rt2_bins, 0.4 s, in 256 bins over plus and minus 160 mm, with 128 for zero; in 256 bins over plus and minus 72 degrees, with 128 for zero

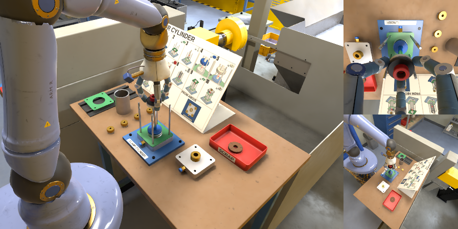R 439 62 176, 1 0 -100, 59 81 0, 44, tips 0 -32 147, 29 16 147, -21 13 148. Base. Camera 1 -407 646, 57 52 -64, 69 -72 3

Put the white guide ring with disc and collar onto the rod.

0 128 127 122 128 128 128 203 128 128 128 128 128 128 128 128 128 128 128 128
